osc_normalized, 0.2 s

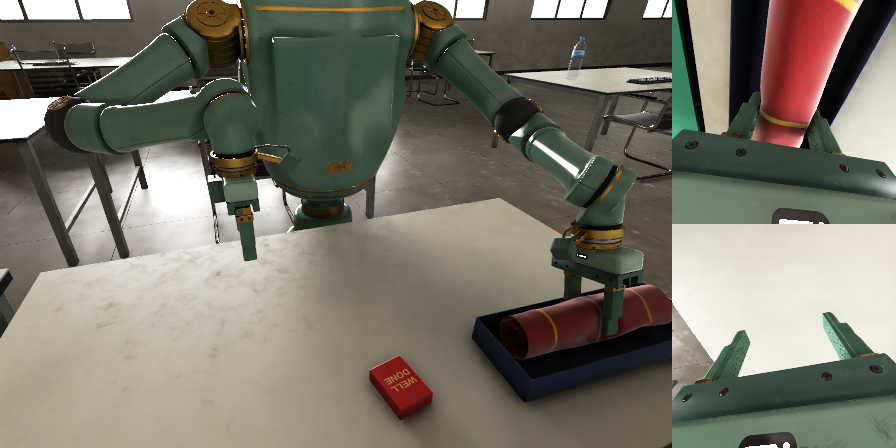R 386 -248 134, 0 0 -100, 100 0 0, 90. L 658 245 46, 30 -1 -96, -95 2 -30, 52. Base. Camera 951 -273 461, -83 27 -48, 32 95 0

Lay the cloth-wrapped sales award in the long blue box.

[0.000, 0.000, 0.000, 0.000, 0.000, 0.000, -0.63, -0.022, -0.002, -0.023, -0.002, 0.032, -0.001, 0.14, 0.000, 0.000, 0.000]
